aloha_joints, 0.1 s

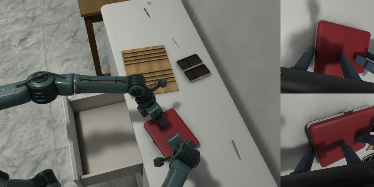R joints 79 25 -83 53 -87 61 -157, 669 -146 824, 29 36 -89, -8 93 35, 63. L joints 79 -2 -80 30 87 -61 24, 675 -20 822, 27 -38 -89, -13 -93 35, 63. Torso joints 311. Base. Camera 355 -358 1747, 29 44 -85, 84 -54 1
[1.385, -0.035, -1.391, 0.525, 1.525, -1.066, 0.415, 0.57, 1.379, 0.438, -1.451, 0.927, -1.518, 1.059, -2.746, 0.57, 0.311, 0.000, 0.000, 0.000]

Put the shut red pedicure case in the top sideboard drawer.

[1.378, -0.038, -1.378, 0.541, 1.535, -1.053, 0.413, 0.56, 1.372, 0.429, -1.437, 0.930, -1.497, 1.055, -2.758, 0.56, 0.311, 0.000, 0.000, 0.000]
